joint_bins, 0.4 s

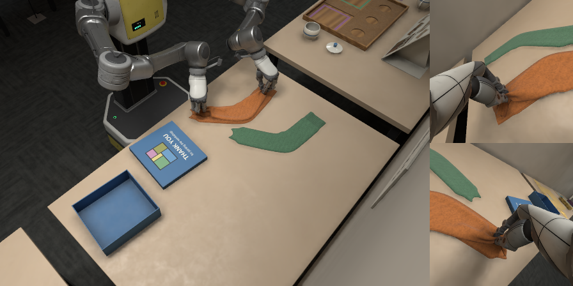R joints 90 45 -93 124 65 -101 146, 589 -121 36, 0 0 -100, 67 -74 0, 0, tips 17 43 135, 27 54 136, 3 53 135, -11 51 131. L joints 61 45 -59 108 40 -84 72, 705 142 36, 0 0 -100, -100 -3 0, 0, tips 17 -42 135, 25 -56 136, 8 -56 136, -11 -51 132. Torso joints 563. Base. Camera 1262 -789 1144, -38 43 -82, 73 68 1

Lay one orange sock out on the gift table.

128 128 129 128 129 128 128 133 121 78 141 132 168 135 129 160 132 128 154 128 129 128 129 128 129 127 128 126 120 180 141 131 88 135 128 101 132 128 104 128 128 128 128 128
